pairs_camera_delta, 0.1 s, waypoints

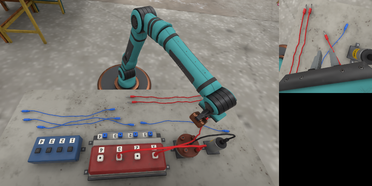R 359 109 691, 27 36 89, 54 71 -45, 24. Base. Camera 720, 8 -59 -81

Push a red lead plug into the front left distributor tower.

position x=+7 y=+9 z=+11 rotation rx=-0.3 ry=+1.6 rz=+1.2 grip=-1 | base forward=+1 left=+1 turn_left=+0.0
